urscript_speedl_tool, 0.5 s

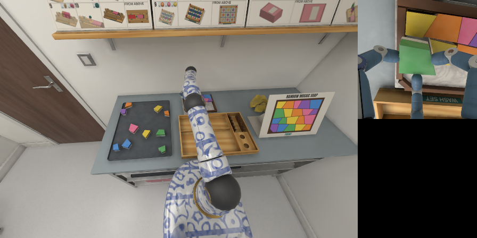R 78 673 721, 1 100 8, 95 2 -30, 42, tips 0 -35 136, 27 15 133, -19 10 132. Base. Camera 745, 0 79 61, 100 0 0

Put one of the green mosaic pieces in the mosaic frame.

speedl(in_tool([-0.007, 0.005, 0.021, -0.04, -0.01, -0.04]), a=5)
rq_move(205)
set_thumb([0.000, 0.000, 0.000])
set_index([0.000, 0.000, 0.000])
set_middle([0.000, 0.000, 0.000])
set_base([0.000, 0.000, 0.000])
